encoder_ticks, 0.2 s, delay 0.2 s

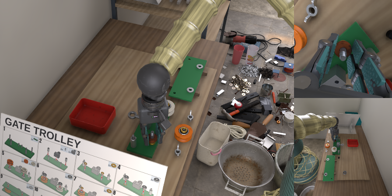R joints 123 13 66 109 -62 -67 -47, 586 140 62, -1 0 -100, 76 65 -1, 29. Torso joints 412. Camera 287 699 875, 35 -61 -72, -86 -50 1
3446,2191,2803,3293,1340,1285,1518,29,412

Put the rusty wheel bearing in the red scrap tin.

3531,2151,2722,3290,1432,1356,2047,9,412
